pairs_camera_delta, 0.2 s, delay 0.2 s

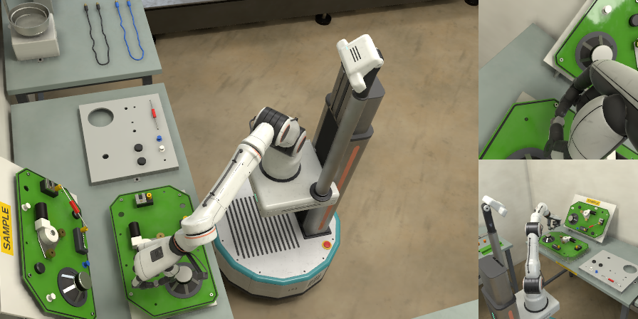R -253 376 1575, -9 58 81, -96 17 -23, 3, tips 25 48 154, 26 81 157, 9 64 89, -15 61 79, -31 60 72. Base. Camera 1601, 9 -59 -80

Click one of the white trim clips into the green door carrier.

position x=-4 y=+58 z=+15 rotation rx=-0.4 ry=-0.9 rz=-0.6 grip=-3 thumb thumb_x=+1 thumb_y=+5 thumb_z=-2 index index_x=+1 index_y=-6 index_z=-2 middle middle_x=+0 middle_y=+0 middle_z=+0 ring ring_x=+0 ring_y=+0 ring_z=+0 little little_x=+1 little_y=+0 little_z=+0 | base forward=+0 left=+0 turn_left=+0.0
